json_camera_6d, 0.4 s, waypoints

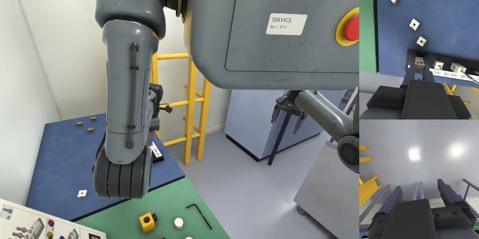R 479 26 794, -3 87 50, 56 43 -71, 94. L -133 88 726, -15 89 43, -46 -45 76, 23. Base. Camera 538, 3 -87 -50
{"right": {"position": [0.479, 0.026, 0.794], "rotation": [0.830, -0.254, 0.497, 0.557, 0.431, -0.710], "gripper": 0.094}, "left": {"position": [-0.133, 0.088, 0.726], "rotation": [-0.873, 0.084, -0.481, -0.463, -0.453, 0.762], "gripper": 0.023}, "base": [0.000, 0.000, 0.000]}

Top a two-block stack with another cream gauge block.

{"right": {"position": [0.479, 0.026, 0.794], "rotation": [0.826, -0.257, 0.502, 0.562, 0.431, -0.706], "gripper": 0.094}, "left": {"position": [-0.133, 0.097, 0.730], "rotation": [-0.872, 0.082, -0.482, -0.463, -0.456, 0.760], "gripper": 0.000}, "base": [0.000, 0.000, 0.000]}
